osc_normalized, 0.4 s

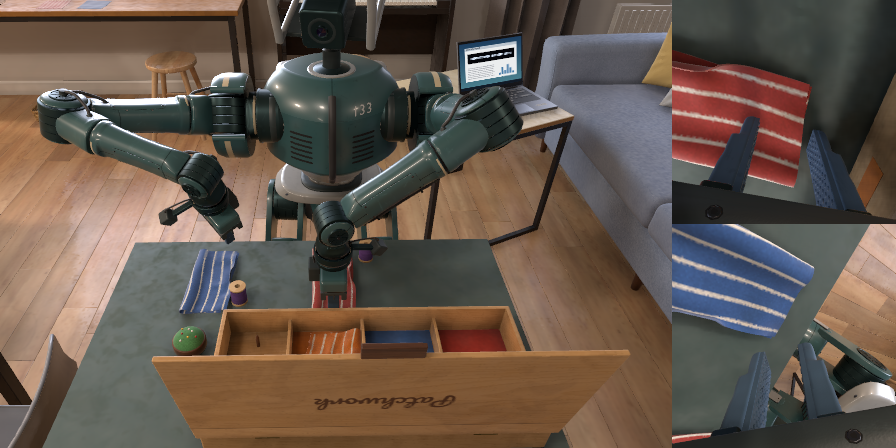R 239 -227 79, -39 1 -92, -71 -64 29, 24. L 376 -1 15, -9 0 -100, 100 0 -9, 40. Base. Camera 1060 -9 746, -79 1 -62, 2 100 0

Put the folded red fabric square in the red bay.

[0.252, -0.108, 0.075, -0.118, -0.206, -0.351, 0.42, 0.000, 0.000, 0.000, 0.000, 0.000, 0.000, 0.26, 0.000, 0.000, 0.000]
